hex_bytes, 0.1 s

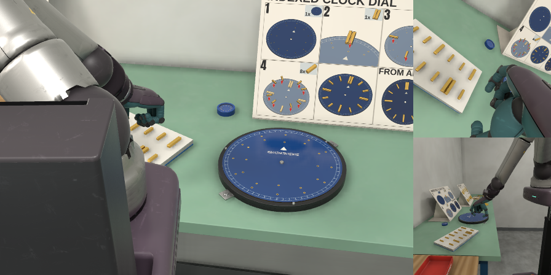R -152 697 1002, 0 100 -1, 57 0 82, 32, tips 16 15 108, 16 80 109, 6 43 74, -10 40 66, -21 39 60. Base. Camera 812, -1 58 82, 100 2 0

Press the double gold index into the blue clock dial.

84980481E7FF7FF816AA8800800800800800800800800800800800800800800800800800800
